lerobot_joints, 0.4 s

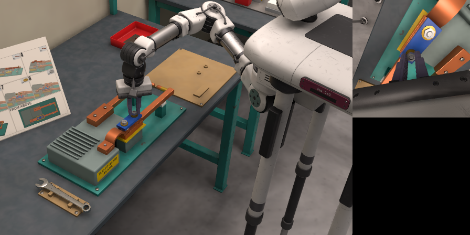R joints 21 108 -85 114 -71 87 125, 582 276 993, -1 1 -100, 52 85 0, 16. Torso joints 625. Base. Camera -383 1175 2044, 51 -59 -63, -73 -68 5
{"j1.pos": 20.6, "j2.pos": 107.9, "j3.pos": -84.6, "j4.pos": 113.6, "j5.pos": -71.1, "j6.pos": 87.3, "j7.pos": 124.8, "grip.pos": 15, "t1.pos": 624.8, "forward.pos": 0.0, "left.pos": 0.0, "turn_left.pos": 0.0}

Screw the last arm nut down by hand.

{"j1.pos": 20.4, "j2.pos": 106.8, "j3.pos": -83.8, "j4.pos": 113.5, "j5.pos": -71.9, "j6.pos": 88.4, "j7.pos": 121.1, "grip.pos": 28, "t1.pos": 624.9, "forward.pos": 0.1, "left.pos": 0.0, "turn_left.pos": 0.0}
